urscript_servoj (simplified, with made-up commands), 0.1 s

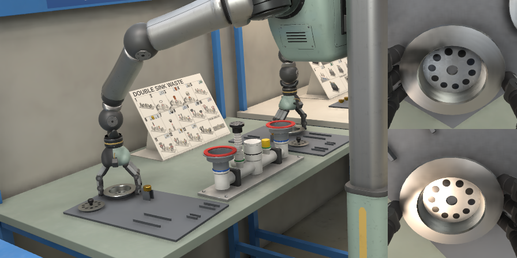R joints 74 58 -118 70 -47 5 43, 481 -511 31, 0 0 -100, 45 89 0, 103, tips 0 -63 146, 23 54 147, 0 58 146, -23 55 147. L joints 76 28 -124 52 -50 13 -14, 608 330 29, 0 0 -100, 73 69 0, 103, tips 0 62 146, 23 -56 147, 0 -59 147, -23 -55 147. Torso joints 938. Base. Camera -706 1397 641, 65 -72 -25, -75 -65 -9
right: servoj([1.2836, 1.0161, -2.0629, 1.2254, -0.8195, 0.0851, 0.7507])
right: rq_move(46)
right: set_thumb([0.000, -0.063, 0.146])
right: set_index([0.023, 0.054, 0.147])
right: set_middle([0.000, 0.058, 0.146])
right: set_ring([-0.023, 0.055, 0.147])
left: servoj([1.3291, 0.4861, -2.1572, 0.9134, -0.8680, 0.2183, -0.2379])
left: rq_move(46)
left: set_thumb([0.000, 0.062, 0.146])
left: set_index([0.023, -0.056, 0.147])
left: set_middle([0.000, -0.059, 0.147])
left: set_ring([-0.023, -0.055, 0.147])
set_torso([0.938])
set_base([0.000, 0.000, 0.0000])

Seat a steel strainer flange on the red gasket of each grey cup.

right: servoj([1.2949, 1.0271, -2.0604, 1.2420, -0.8302, 0.0796, 0.7512])
right: rq_move(76)
right: set_thumb([0.000, -0.056, 0.146])
right: set_index([0.023, 0.052, 0.147])
right: set_middle([0.000, 0.051, 0.148])
right: set_ring([-0.023, 0.053, 0.147])
left: servoj([1.3414, 0.4982, -2.1528, 0.9374, -0.8765, 0.2106, -0.2342])
left: rq_move(77)
left: set_thumb([0.000, 0.056, 0.146])
left: set_index([0.023, -0.053, 0.147])
left: set_middle([0.000, -0.054, 0.147])
left: set_ring([-0.023, -0.052, 0.147])
